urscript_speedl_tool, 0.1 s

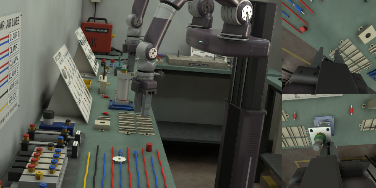R -18 359 2070, 0 100 0, -18 0 98, 11. L 41 432 1595, 0 100 0, -57 0 82, 39. Base. Camera 543, 2 22 97, 100 -9 0

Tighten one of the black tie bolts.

speedl(in_tool([0.003, 0.012, 0.001, 0.00, -0.01, -2.18]), a=5) # right
rq_move(185) # right
speedl(in_tool([0.000, 0.000, 0.000, 0.00, 0.00, 0.00]), a=5) # left
rq_move(150) # left
set_base([0.000, 0.000, 0.00])
